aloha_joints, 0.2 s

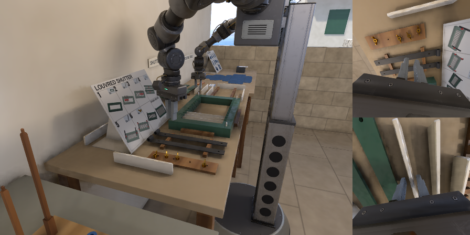R joints 64 54 -105 72 -51 -4 17, 466 -506 30, 0 0 -100, -100 -3 0, 27. L joints 89 79 -123 124 -61 -19 16, 301 473 158, 0 0 -100, 91 -41 0, 15. Torso joints 943. Base. Camera 16 1167 446, 33 -87 -37, -93 -36 0
[1.546, 1.380, -2.150, 2.162, -1.057, -0.328, 0.279, 0.13, 1.115, 0.942, -1.824, 1.255, -0.896, -0.069, 0.296, 0.24, 0.943, 0.000, 0.000, 0.000]

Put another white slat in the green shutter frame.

[1.546, 1.379, -2.150, 2.162, -1.058, -0.327, 0.280, 0.13, 1.117, 0.942, -1.824, 1.254, -0.898, -0.067, 0.295, 0.00, 0.943, 0.000, 0.000, 0.000]
